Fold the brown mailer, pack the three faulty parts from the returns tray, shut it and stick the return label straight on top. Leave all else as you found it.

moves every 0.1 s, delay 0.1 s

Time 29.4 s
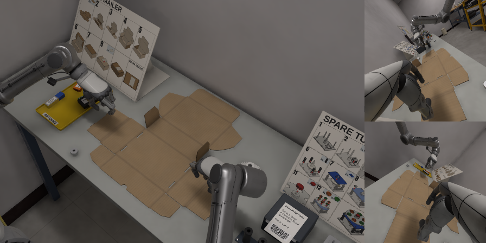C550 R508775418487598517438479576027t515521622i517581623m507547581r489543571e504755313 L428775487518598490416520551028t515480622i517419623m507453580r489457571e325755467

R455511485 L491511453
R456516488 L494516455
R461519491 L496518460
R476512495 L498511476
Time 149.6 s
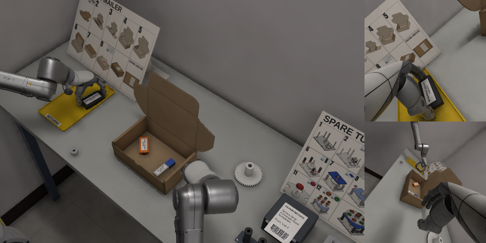C550 R507756405510596526451482586036t514525634i526576635m507577635r489544571e496764307 L410793526501600502425502434081t510499634i525402635m507402635r489456565e310714482

L500480499t500479500r500499497
L500467498t500479500r500499497
L500458497t500479500
L505459490t500479500r500499499
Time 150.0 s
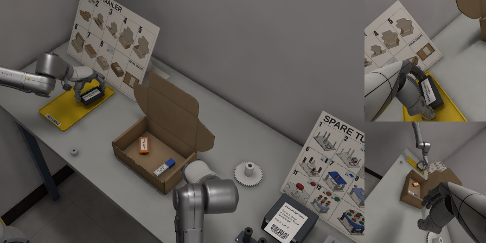C550 R507756405510596526451482586036t514525634i526576635m507577635r489544571e496764307 L411783525501600502425502434081t510499634i526402635m507402635r489455561e308707482

L512468480500499500500t500479500r500499499
L518478470t500479500e510493504
L523486462500499501500t500479500
L526490458500498501500t500479500
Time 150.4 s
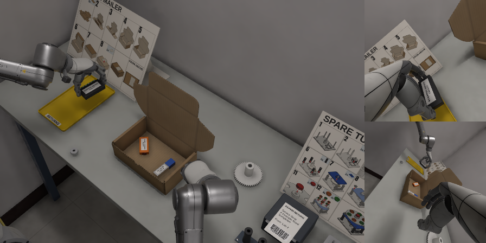C550 R507756405510596526451482586036t514525634i526576635m507577635r489544571e496764307 L417771516501600502426503433081t510499634i526402635m507402635r489454560e311704484

L527491457t500479500
L527492458500499500500t500479500
L529492460500498500500t500479500i500510501e533510505
L531494462t500479500e537508505
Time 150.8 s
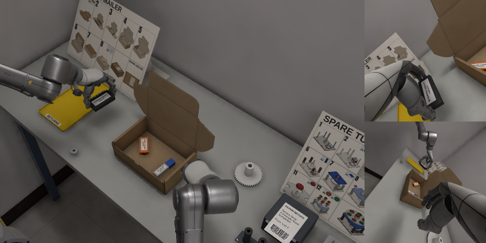C550 R507756405510596526451482586036t514525634i526576635m507577635r489544571e496764307 L429767497501600503428503431081t510499634i526402635m507402635r489454560e323709486

L533496463499499500500t500479500
L534496464499498500500t500479500m499509500
L534496466500498500500t500479500i499510500
L535498467t500480500e548510496
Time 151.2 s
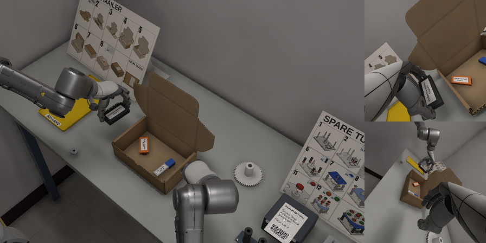C550 R507756405510596526451482586036t514525634i526576635m507577635r489544571e496764307 L444766482501600502430502429081t511499634i526402636m507401635r489454560e341714486

L537501468500499500500t500480500m499510499e551509493
L537502468500498500500t500480500e549508491
L538500469t500480500
L538499469500498500500t500479500
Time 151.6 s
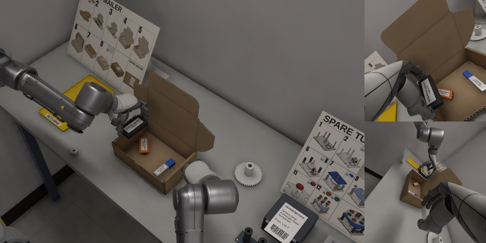C550 R507756405510596526451482586036t514525634i526576635m507577635r489544571e496764307 L463766466501600502432502427081t510499634i526402635m507402635r489454560e362717482

L537500468t500479500
L527500475501499499500t500479500
L512499488t500479500
Lt500479500e504498499
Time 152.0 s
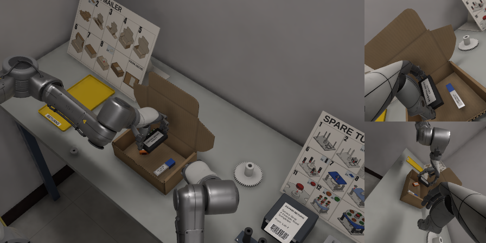C550 R507756405510596526451482586036t514525634i526576635m507577635r489544571e496764307 L475767456500600502433502426081t510499634i526402635m507402635r489454560e377720476

Lt500479500
Lt500479500
L499507500t500479500
L499523500500499500500t500479500
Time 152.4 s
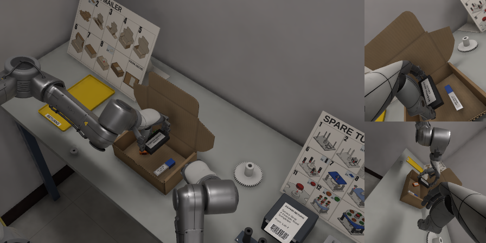C550 R507756405510596526451482586036t514525634i526576635m507577635r489544571e496764307 L475767456501600502433503426081t510499634i526402635m507402635r489454560e377720477

L498535501t500479500
L498537501t500479500e497520494
L499534500t500479500e498517494
L499529499t500479500e499516494
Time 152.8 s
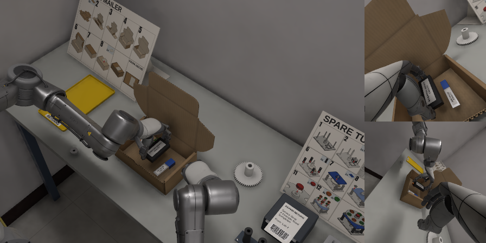C550 R507756405510596526451482586036t514525634i526576635m507577635r489544571e496764307 L475782457501600502434502425081t510499634i526402635m507402635r489454560e376728474

L499523499t500479500e499513495
L498517500t500479500
L498512500t499479500
Lt499479500m500509500
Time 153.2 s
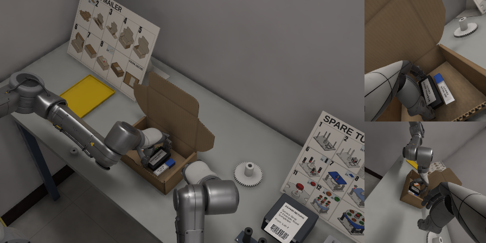C550 R507756405510596526451482586036t514525634i526576635m507577635r489544571e496764307 L475792457501600502434502425081t510499634i526402635m507402635r489454560e376733472

Lt499479500
Lt499479500
Lt499479500
Lt500490501i499505501m500505500
Lt500499500i499500500m499500500
L498497500t500501500i500499500m500499500
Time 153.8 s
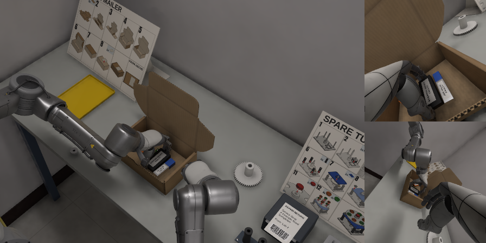C550 R507756405510596526451482586036t514525634i526576635m507577635r489544571e496764307 L475793456501600502434502425083t510500634i525401636m507401636r489454560e376733472

L498496500
L499490500t500501500i501499500m500499500
L499482500i500499500m500499500
L499474500t500502500i500497500m500497500
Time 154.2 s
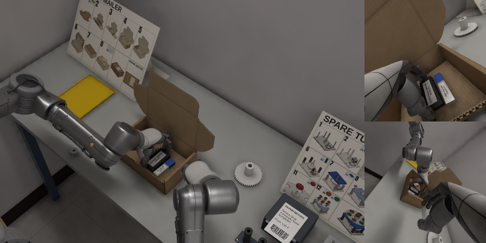C550 R507756405510596526451482586036t514525634i526576635m507577635r489544571e496764307 L475787457501600502434502425086t510502634i526400636m507400636r489454560e376731473

L499469500i500495500m500495500r500502504e503482506
L498465500r500501506e503479507
L498462500r500501506e503479506
L498470500r500501506e503484504
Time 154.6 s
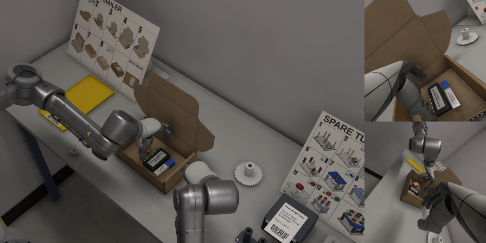C550 R507756405510596526451482586036t514525634i526576635m507577635r489544571e496764307 L475774457501600503434503425092t510503634i526395636m507395636r489455566e376723476

L498486500r500501505
Lr500501504
hold
hold
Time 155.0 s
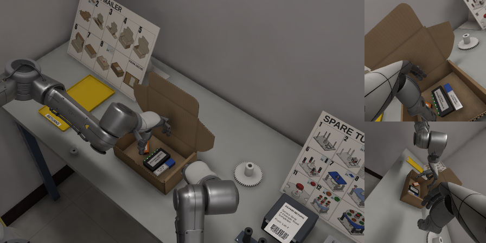C550 R507756405510596526451482586036t514525634i526576635m507577635r489544571e496764307 L474771457501600502434502425092t510503634i526395636m507395636r489456571e377721476

hold
hold
L498499501
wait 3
R502496505503495495500 L491486502501507499500t500497500i499503500m500503500
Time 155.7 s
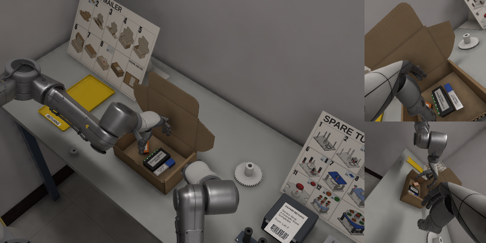C550 R507756405510596526451482586036t514525634i526576635m507577635r489544571e496764307 L474771457501600502434502425092t510503634i526395636m507395636r489456571e376721476

R506493511506489490500 L484472505501514497500t501494500i499507500m500506500
R506492514507487488500 L481466507502516497500t501491500i500509500m500509500
R506493514507488488500 L481467507502517497500t502490500i500510500m500510500e470476515
R508493512506488489500 L481467507501517497500t502490500i500510500m500511500
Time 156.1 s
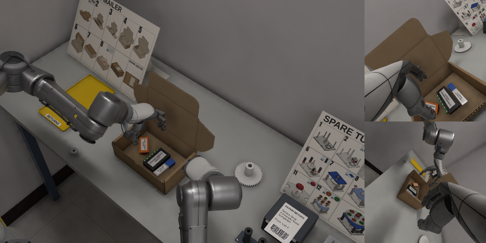C550 R511753411519591537434484574036t514525634i526576635m507577635r489544571e498762310 L468758460506600505419508442074t511494634i526405636m507404636r489456571e364713483

R509493511506487489500 L482466508501516497500t502489500i500511500m500511500
R508493512507487489500 L484464507502513497500t502490500i500511500m500511500
R507495512507487489500 L488463506502509497500t502490500i500511500m500511500
R508496512507487490500 L494462505501504497500t501491500i500505500m500506499e488474504
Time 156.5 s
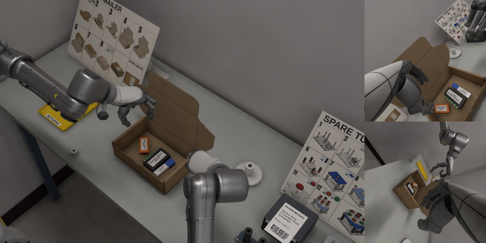C550 R515751417525583550419490558036t514525634i526576635m507577635r489544571e501758312 L462743463511599506409513460047t513482634i525419636m507418636r489456571e352703487

R509496512508486492500 L500460504501499497500t500498500i500505500m500505500e500473502
R511498512508486493500 L506456504502494497500t500498500e510477500
R512499512507486494500 L511454503502490497500t500498500m500502500e518478498
R511501511506485495500 L516459505502489497500t501487498i499506499m500506498r500500498e523478496
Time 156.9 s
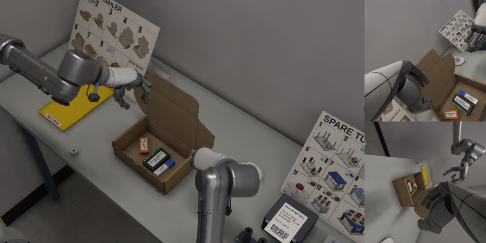C550 R519750423522574563409493540036t514525634i526576635m507577635r489544571e503756316 L464726465515598509412518455039t514478634i525423636m507423636r489456571e354691487

R511502511507484496500 L520468510502489497500t500499500i500500499m500500499r500500501
R511502512507483497500 L527479517502490497500t500501500i500499500m500499500r500500501
R511502512506483498500 L532489522503491496500
R511503512506484498500 L535497526504493495500
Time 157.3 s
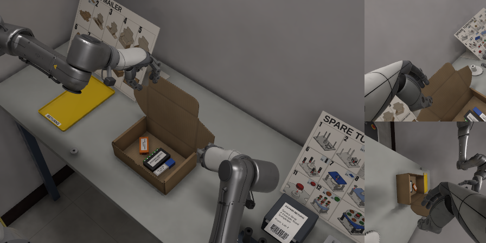C550 R525751429506566575401495512036t514525634i526576635m507577635r489544571e506751324 L476714473518597515423523441035t514475634i525424635m507424635r489456572e366687484

R511502513507484498500 L533500525504494495500
R511502513507483497500 L519500516
R510502511506485497500 L505500505
R505500507503491498500
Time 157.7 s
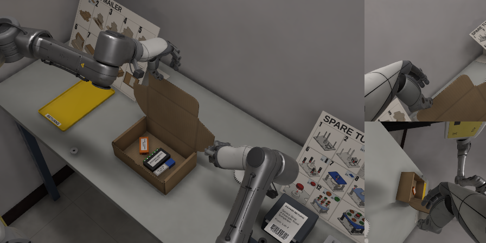C550 R530753435488557581401498487036t514525634i526576635m507577635r489544571e509744335 L486714480521596519427528438035t514475634i525424635m507424635r489456572e373689482

hold
hold
hold
hold
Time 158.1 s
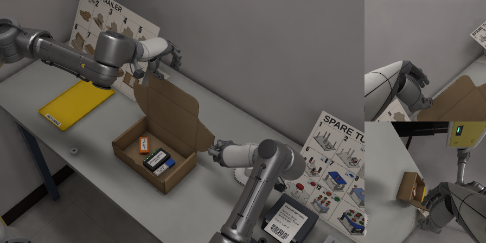C550 R530752436487557581401499484036t514525634i526576635m507577635r489544571e509743336 L486714480521596519427529438035t514475634i525424635m507424635r489456572e373689482

hold
R498498500 L498499500
R497498500
hold
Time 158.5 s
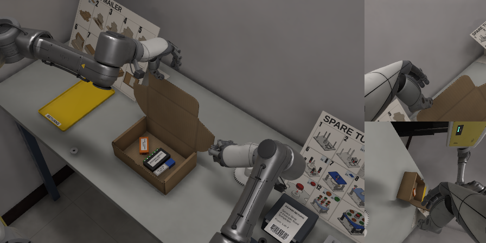C550 R530752436487557581401499484036t514525634i526576635m507577635r489544571e509743336 L486714480521596519427529438035t514475634i525424635m507424635r489456572e372689482

hold
hold
Le505509498
Re499498504 L499499499e509530496
L499499499e516550492
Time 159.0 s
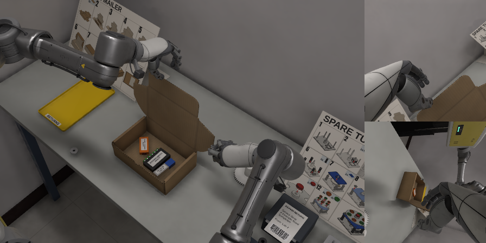C550 R530752436487557581401499484036t514525634i526576635m507577635r489544571e509743337 L486714480521596519427529438035t514475634i525424635m507424635r489456572e374694482

Le517554488
Le518551484
R498498500 L498500500e521549479
Le524546474
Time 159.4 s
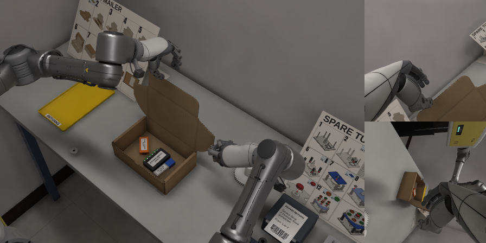C550 R530752436487557581401499484036t514525634i526576635m507577635r489544571e509743337 L486714480522596519427528438035t514475634i525424635m507424635r489456572e382716475

Le526543470
Le527538467
Le524530469
hold
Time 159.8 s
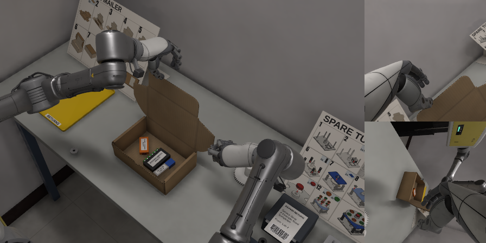C550 R530752436487557581401499484036t514525634i526576635m507577635r489544571e509743337 L486714480522596518427528438035t514475634i525424635m507424635r489456572e392733462

hold
hold
L498507499500498500500t500499500i500502500m500502500
L498515498500496500500t501496500i500505500m500504500
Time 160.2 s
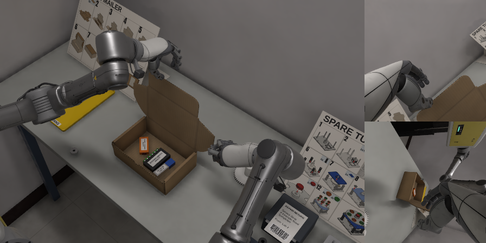C550 R530752436487557581401499484036t514525634i526576635m507577635r489544571e509743337 L486715480521596519427529438035t514475634i525424635m507424635r489456572e393734461

L498519498500495501500m500504500
L498519498499495501500i500505500m500504500
L497518498499496501500t500497500i500504500m500504500
L496516498500496501500
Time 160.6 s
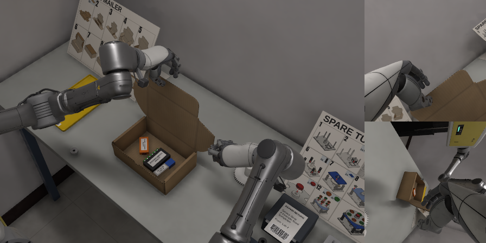C550 R530752436487557581401499484036t514525634i526576635m507577635r489544571e509743337 L486723479519596520431527433026t515471634i525430635m507429635r489456572e392739459

L497510499500497500500t500497500
Li500502500m500501500
Lt501490497i500506498m500505498r500500497
Lt500499500i500499500m500501500r500501500
